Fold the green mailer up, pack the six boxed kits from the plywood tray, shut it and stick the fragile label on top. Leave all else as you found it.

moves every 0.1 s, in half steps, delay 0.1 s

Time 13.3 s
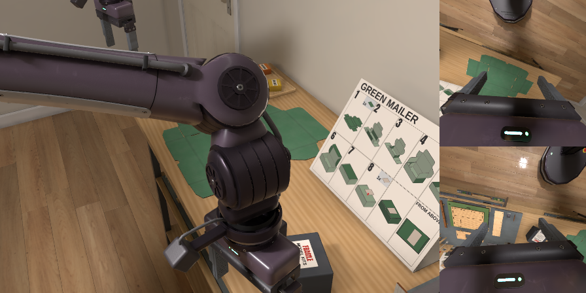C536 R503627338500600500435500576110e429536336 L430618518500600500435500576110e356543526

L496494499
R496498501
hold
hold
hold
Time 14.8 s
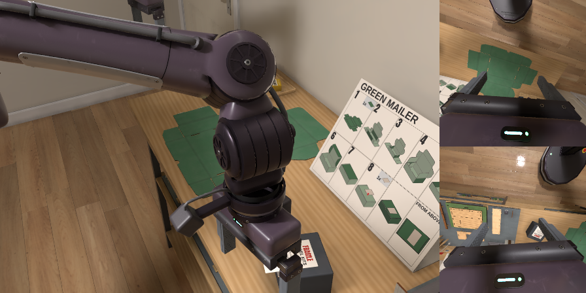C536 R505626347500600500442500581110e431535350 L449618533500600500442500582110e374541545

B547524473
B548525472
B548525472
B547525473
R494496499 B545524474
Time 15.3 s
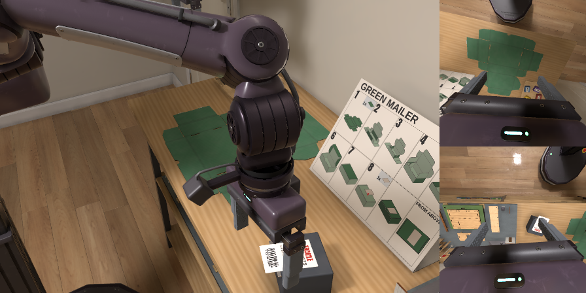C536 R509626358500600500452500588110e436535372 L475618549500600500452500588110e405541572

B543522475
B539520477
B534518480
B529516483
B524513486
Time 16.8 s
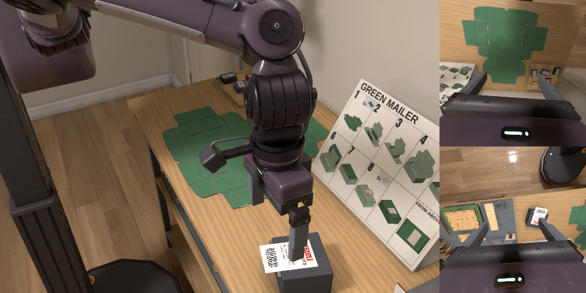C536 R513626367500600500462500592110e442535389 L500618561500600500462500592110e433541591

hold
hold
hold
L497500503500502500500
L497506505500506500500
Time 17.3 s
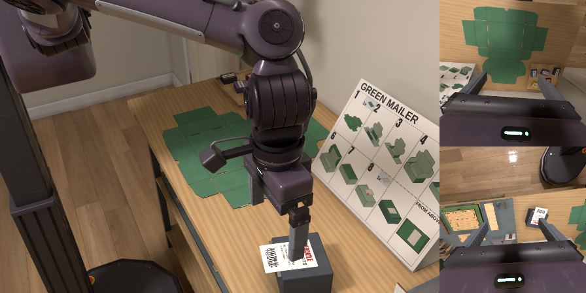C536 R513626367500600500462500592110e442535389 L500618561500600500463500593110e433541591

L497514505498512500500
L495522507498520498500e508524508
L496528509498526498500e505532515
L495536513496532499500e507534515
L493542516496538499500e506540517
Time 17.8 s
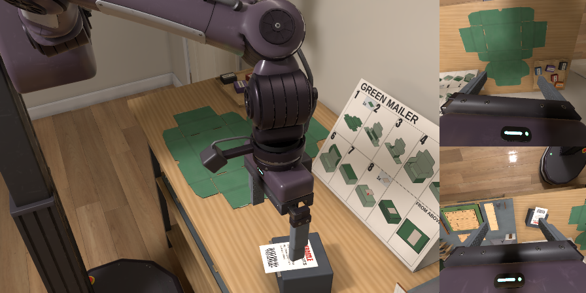C536 R513626367500600500462500592110e442535389 L500623563500600498480502598110e433545594

L493548516497544497500e504546520
L492554518497548497500e501552522
L488558521497552497500e499556523
L485564524497554497500e493554524
L482566529497556497500e489556525
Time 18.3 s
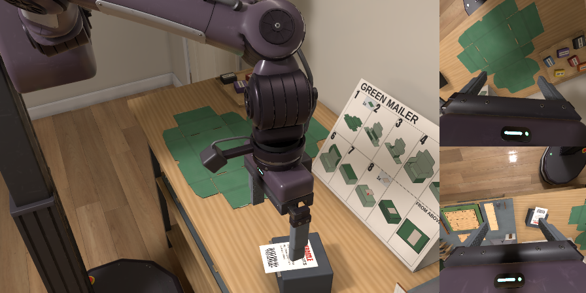C536 R513626367500600500462500592110e442535389 L498641568500600495530505595110e431561603

L480568531499556496500e485562526
L475570532501556496500e484562522
Re508502500 L473568533501556496500e480560521
L469566536503556495500e478560519
L465566537503554497500e471554519
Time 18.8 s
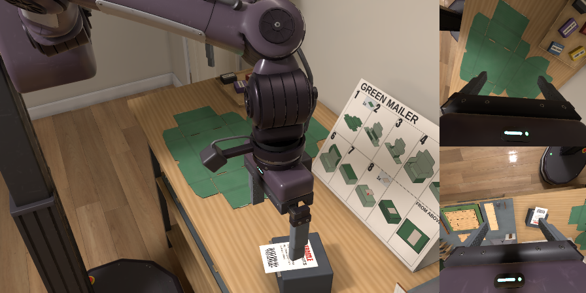C536 R513626367500600500462500592110e442535389 L492660577501600495576503565110e425578610

L463562537503550497500e473548516
L463556537506546499500e474548512
L463550535506544501500e474542510
L464546533506540501500e477536507
L466540530504534501500e477530507
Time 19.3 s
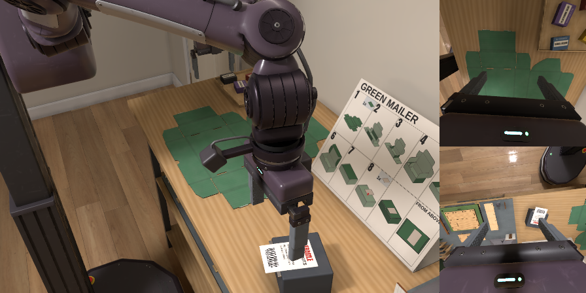C536 R513626367500600500462500592110e442535389 L483676587500600500596500526110e417590615

L469534525504530501500e477522507
L474526520504524501500e484518504
L477518517504518501500e492516500
L484512512502512502500
L491506506
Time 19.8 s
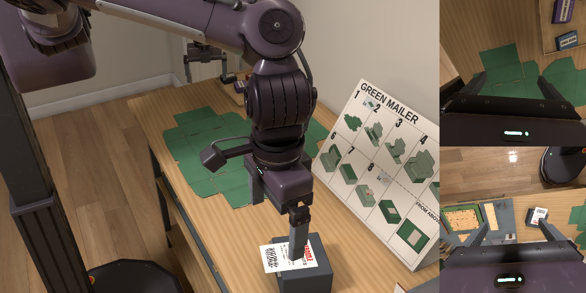C536 R513626367500600500462500592110e442535389 L477683592498600503600501506110e412595616

hold
hold
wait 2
L497498503
L495496503
hold
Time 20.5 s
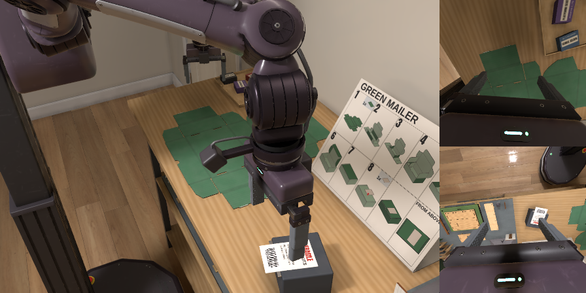C536 R513626367500600500462500592110e442535389 L476683593498600503600502505110e411595616

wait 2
R496500501
R494504501
R493514504502498502500
R489528505504496501500e506522488
R485542505504494501500e504534481
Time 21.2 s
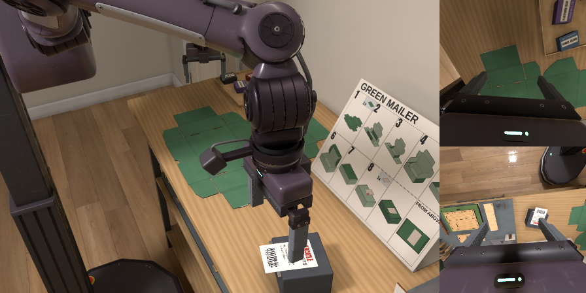C536 R513629367499600501461498592110e443537387 L476683593498600503600502505110e411595616

R482556512507492503500e505542478
R482568520509490504500e509552477
R482578531510486506500e512560479 L496500501
R483588543510482506500e512570479
R484594557512480506500e516578482
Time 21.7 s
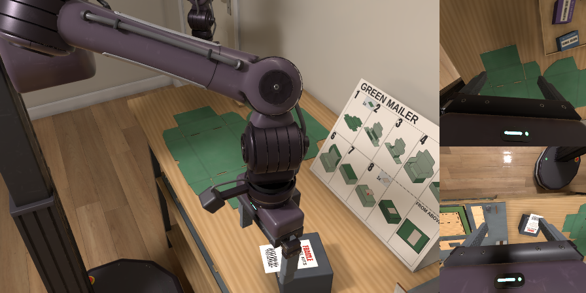C536 R509648373494599509451490587110e444552381 L476683592498600503600502505110e411595616

R486598573512474506500e524584488
R489598589512468506500e530590495
R493594606513464505500e538592506
R498588619513460503500e545594517
R501580633511454502500e551590527
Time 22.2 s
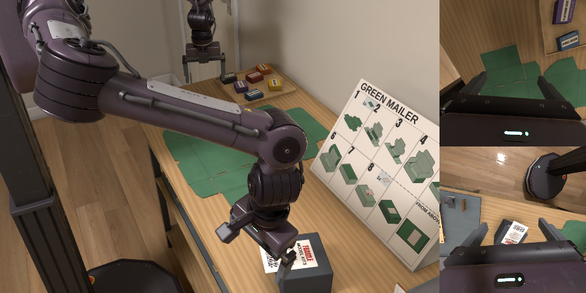C536 R507673393486597517432478570110e450570380 L476683593498600503600502505110e411595617

R504568643510450500500e554586539
R513550649509446496500e559576550
R507540648507442494500e563564560
R511524647506442490500e564550567
R512514643504442489500e564542576
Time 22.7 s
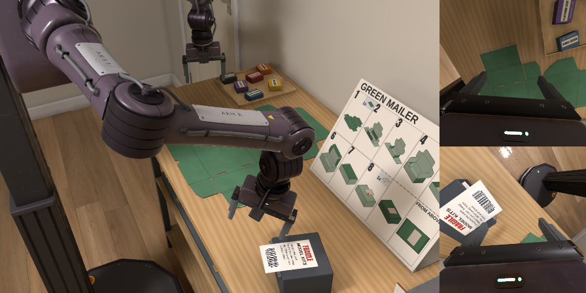C536 R509691433478596517407474526110e465591392 L476683593498600503600502505110e411595617

R512502637501442487500e561530579
R513492628499442486500e557520581
R512484616498444484500e551512581
R512480606498448482500e544504578
R511478592496454482500e540498575
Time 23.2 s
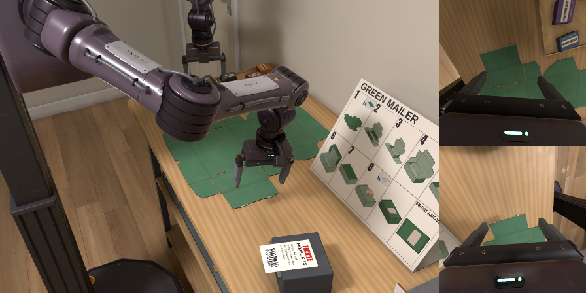C536 R514691473485599505407487466110e483598416 L476683593498600503600502505110e411595617

R510476580495460485500e532494569
R509476568496464484500e526492560
R506478554497470486500
R503480540495478489500
R502486528496484493500
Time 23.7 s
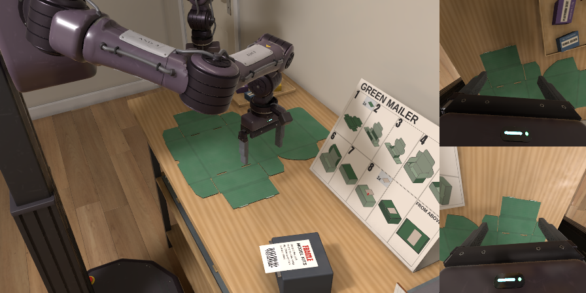C536 R517685492497600498422497438110e488597428 L476683593498600503600502505110e411595617

R502492516499490496500
hold
R498498498
hold
hold
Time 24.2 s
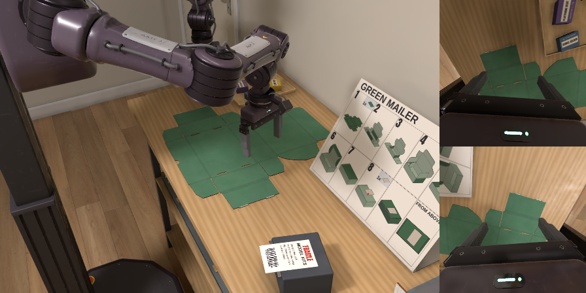C536 R517683496501600497427499432110e490596432 L476683593498600503600502505110e411595617

hold
hold
hold
R495498497
hold
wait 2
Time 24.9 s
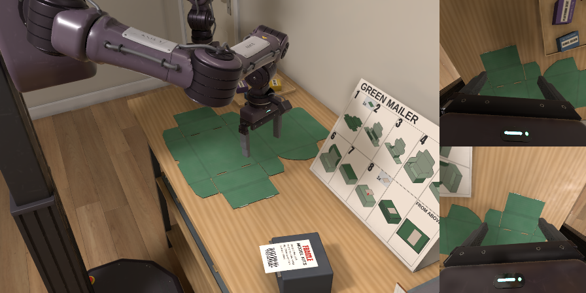C536 R517683496501600497427499432110e489596432 L476683593498600503600502505110e411595617

R509510504500500500460e506494517 L509512504500502500460
R519522510500500500460e509494531 L523526509500502500460
R525530513500500500460e506504536 L525530511500500500460
R527532512e502512534 L523530511
R523530511500500498460 L521528512
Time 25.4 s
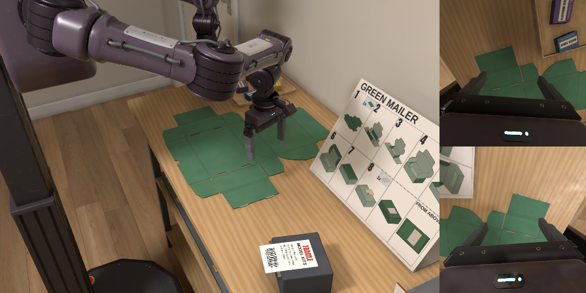C536 R521688498501600497427498432104e491596436 L480688595498600503600502504110e414596614

R521524510500500498460 L521524512502500500460
R521524510502500500460 L523522511502500498460
R523526509502500500460 L523526509500500498460
R518538506500500498460 L516540507500500500460
R509550502500500498467 L509554502500500500460
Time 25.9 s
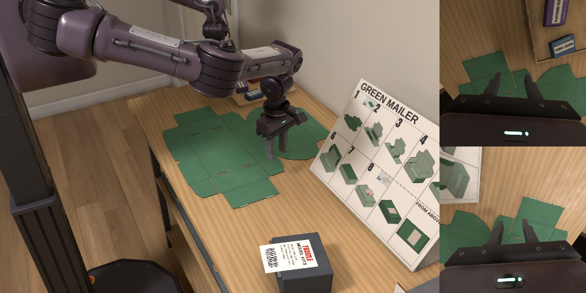C536 R529697501501600497427499432025e490600447 L488697598498600503600502504036e421600607

R504556499 L502558502500500500472
R502556500 L500554500
R500558500 L498556500
R500554502 L498554502
R500536502 L500536500
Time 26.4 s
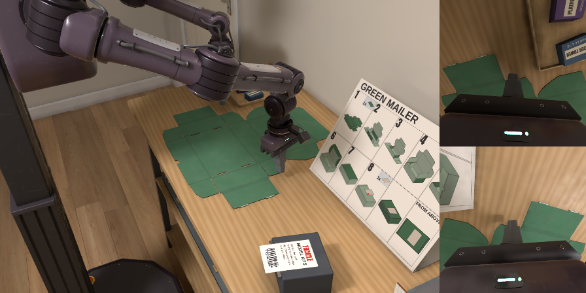C536 R530714502501600497427499432000e487607456 L489714599497600503600502504000e426608599

R498518502 L500516498
R498506500 L497508497
R498504498500500500500 L497506497
R497504503 L499504494
R494504508 L502506489
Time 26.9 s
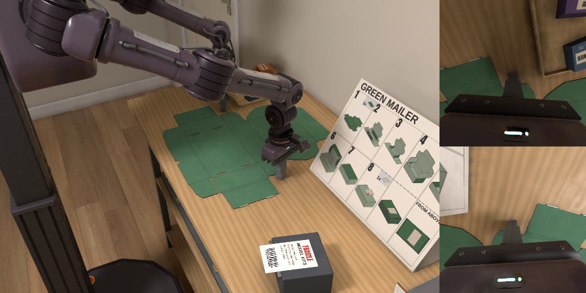C536 R531718502502600497427499432000e485609460 L489718599498600503600502504000e427609596

R492504512 L503506485
R489504517 L506506480
R488504519 L507506476
R488504519 L508506474
R489504517 L508506472
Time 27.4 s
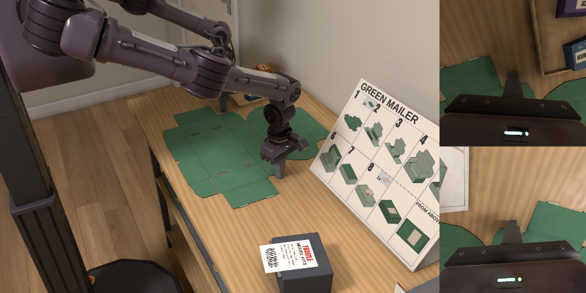C536 R530718504502600496427499432000e485609462 L490718598497600505600502505000e428609594

R488504519 L508504472
R489500517 L507500476
R489496515 L504496481
R489490513 L504490481
R490484510 L502484483
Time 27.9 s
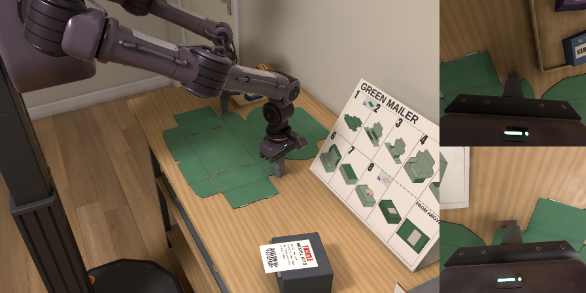C536 R530718505502600495426498432000e485609462 L491718597497600505600503505000e429609594

R490480510 L500480482
R490478510 L498480484
R491476512 L500478484e505486503
R491476514 L503476485
R489476515 L503476485
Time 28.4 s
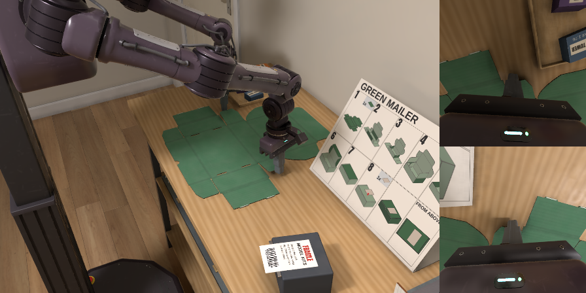C536 R530714505502600495426498432000e486607459 L490714596497600504600502505000e427607597

R487476515 L503476485
R486476520 L504476481
R484480522 L505478476
R487488517 L504486481
hold
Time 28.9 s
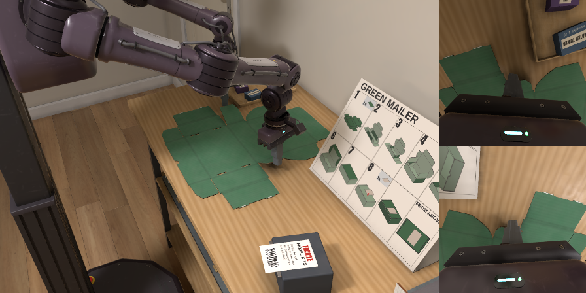C536 R529707508502600496426499432000e488605457 L491707593498600504600502505000e427604600

hold
hold
R485492524502508502500 L506490474498492498500
R476482540504518501500 L513480456498482498500
R472484556507524503500 L520484442495476497500
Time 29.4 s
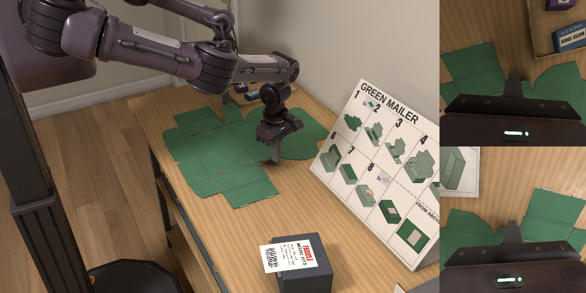C536 R527704511503600496422499438000e488604458 L493704590498600505599502512000e428604599

R470498558509526504500 L523498437491474496500
R475504553509526504500 L521504446491474496500
R477504550509526504500 L521504446491474496500
R476510548509522504500 L517510447491478496500
R479518542509514504500 L512520452491486498500
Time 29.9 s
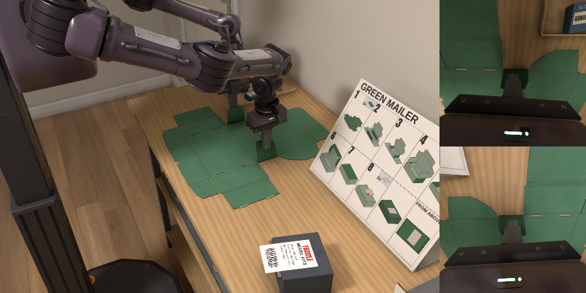C536 R522706525499600503410500457000e486607464 L499706576501600497594500534000e431606594

R481526535507506503500 L512526462493492497500
R485530526507502503500 L510530471493498495500
R487528517509500502500 L506528480493500495500
R490524510507500503500 L504522489493500497500
R493516506504500501500 L501516494
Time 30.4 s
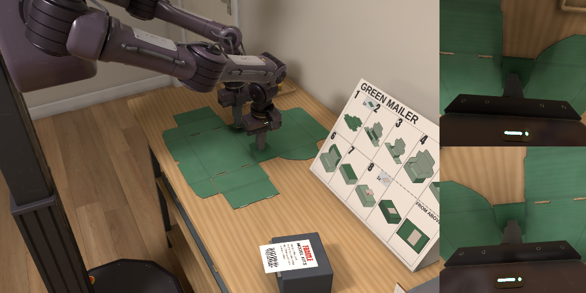C536 R518714533496599510408500461000e481611472 L502713568504599490592501538000e433611586

R494510501 L497512497
R495506497 L497508497500500498500
R495504497 L497506497
hold
R495496497 L496496499
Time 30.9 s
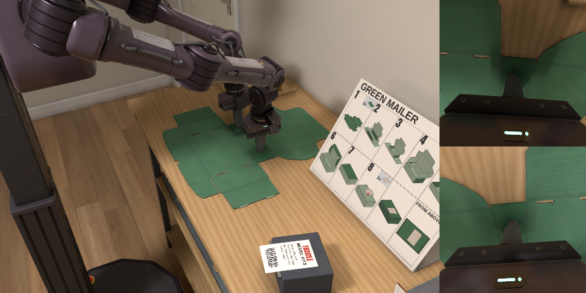C536 R518716534496599511408501461000e479612475 L503716567505599488592500538000e434612584

R499468488498500500500 L489470507502500502500
R504434474496500499500 L484438520505500503500
R511418457495500497500 L478418538507500503500
R512420442493500495500e532464442 L470418548507502503500
R495432423489492496500 L446430549511508504500
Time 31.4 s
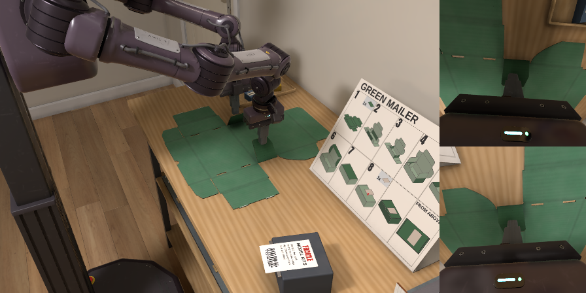C536 R520702527497600508408501461000e485608463 L500702574503600492592500538000e430608594

R474450412487484495500 L419450541513514505500e458470561
R449474411489482496500e511478420 L401478524510518506500e452472558
R428496418494482499500e503484421 L391502508505520505500e446484551
R417512422496482499500 L388512497503518503500
R413520423496482501500 L390514492502518502500
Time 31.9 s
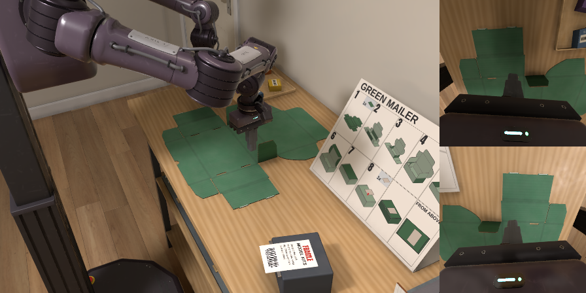C536 R508694505501600499415501448000e489601440 L475695581499600501597500524000e416601611

R413520425498482500500 L392518492502518502500
R418518426498482500500 L391520490500518502500
R422516425498482500500 L393520489500518502500
R429514432498484500500 L404518491502516502500
R456510459498490500500 L441510495
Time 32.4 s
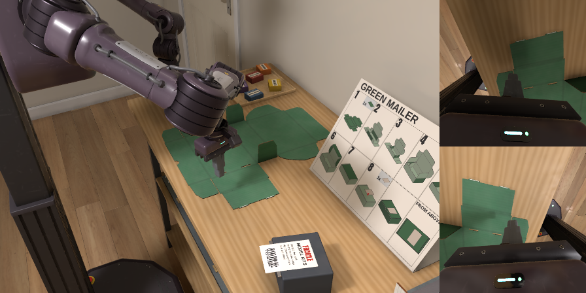C536 R484700482502600497426499433000e481602416 L443700578499600503600501505000e393601621

R485504487 L481502498
hold
hold
hold
L495498497500502500500
